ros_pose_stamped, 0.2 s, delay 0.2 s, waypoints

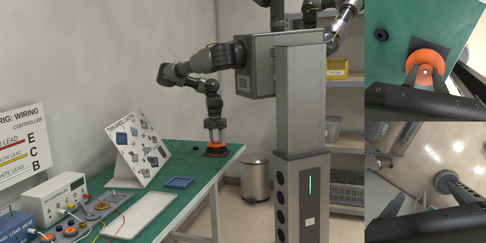R 424 -447 443, 0 0 -100, -99 -16 0, 110. L 315 210 66, 0 0 -100, -63 -78 0, 35. Base. Camera -1406 919 631, 93 -29 -23, -31 -95 -8
right_pose: {position: {x: 0.4237, y: -0.4472, z: 0.4435}, orientation: {x: -0.762, y: 0.647, z: 0.001, w: 0.001}}
right_gripper: {position: 0.1100}
left_pose: {position: {x: 0.3148, y: 0.2103, z: 0.0663}, orientation: {x: 0.943, y: -0.332, z: 0.000, w: 0.000}}
left_gripper: {position: 0.0351}
base: {forward: 0.0000, left: 0.0000, turn_left: 0.000}

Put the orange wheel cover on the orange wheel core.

right_pose: {position: {x: 0.4235, y: -0.4476, z: 0.4435}, orientation: {x: -0.767, y: 0.642, z: 0.000, w: 0.000}}
left_pose: {position: {x: 0.3148, y: 0.2103, z: 0.0503}, orientation: {x: 0.942, y: -0.336, z: -0.001, w: 0.004}}
left_gripper: {position: 0.0000}
base: {forward: 0.0000, left: 0.0000, turn_left: -0.001}
